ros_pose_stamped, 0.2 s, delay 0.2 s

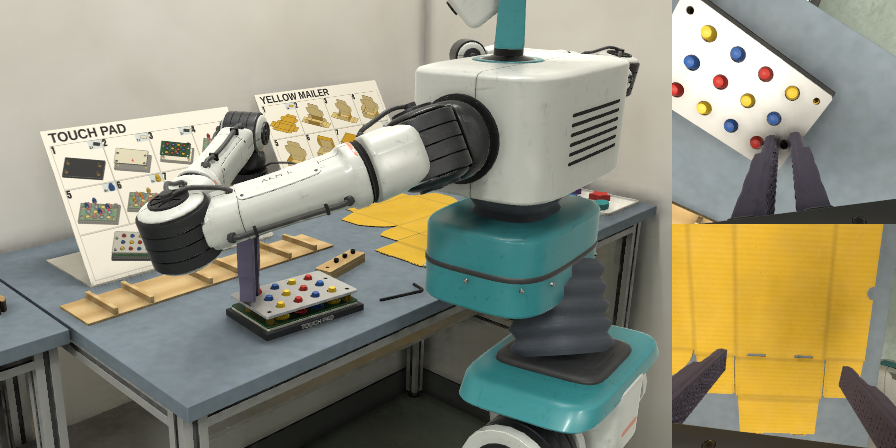R 332 -347 950, 0 0 -100, -97 23 0, 126. L 384 223 875, 1 0 -100, -51 86 -1, 15. Base. Camera -446 1027 1354, 60 -74 -30, -78 -63 0
right_pose: {position: {x: 0.3320, y: -0.3469, z: 0.9496}, orientation: {x: 0.620, y: -0.785, z: -0.001, w: 0.000}}
right_gripper: {position: 0.1256}
left_pose: {position: {x: 0.3839, y: 0.2228, z: 0.8748}, orientation: {x: -0.262, y: 0.965, z: -0.002, w: 0.003}}
left_gripper: {position: 0.0148}
base: {forward: 0.0000, left: 0.0000, turn_left: 0.000}

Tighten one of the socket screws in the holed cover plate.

right_pose: {position: {x: 0.3318, y: -0.3469, z: 0.9494}, orientation: {x: 0.620, y: -0.785, z: -0.001, w: 0.000}}
left_pose: {position: {x: 0.3841, y: 0.2230, z: 0.8745}, orientation: {x: -0.264, y: 0.964, z: -0.003, w: 0.002}}
left_gripper: {position: 0.0108}
base: {forward: -0.0001, left: 0.0000, turn_left: 0.000}
